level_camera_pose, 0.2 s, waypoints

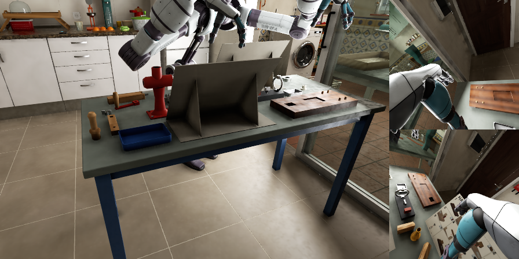R 134 146 1049, 0 100 0, 83 0 -56, 119, tips 21 -13 152, 30 130 154, 6 130 155. L 648 92 1257, 0 100 0, -83 0 56, 119, tips 21 14 152, 30 -130 154, 6 -130 154. Base. Camera 1230, 1 47 88, 100 -1 0
R533537512500600500583500444119t500500500i500500500m500500500 L662523564500600500417500556119t500500500i500500500m500500500 B500500500

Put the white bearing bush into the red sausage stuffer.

R533530512500600500583500444119 L662516564501600499417501556119
